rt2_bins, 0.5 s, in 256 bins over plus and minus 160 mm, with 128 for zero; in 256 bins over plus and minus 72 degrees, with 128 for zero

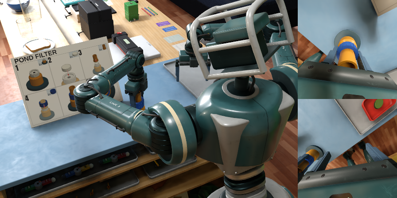R 452 -106 168, -1 0 -100, -43 -90 1, 110. L 505 126 86, 0 0 -100, 63 -78 0, 57. Base. Camera -628 575 1002, 73 -33 -60, -42 -91 -3

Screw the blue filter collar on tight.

0 128 128 128 128 128 128 0 128 128 127 127 128 49 152 128 128 128
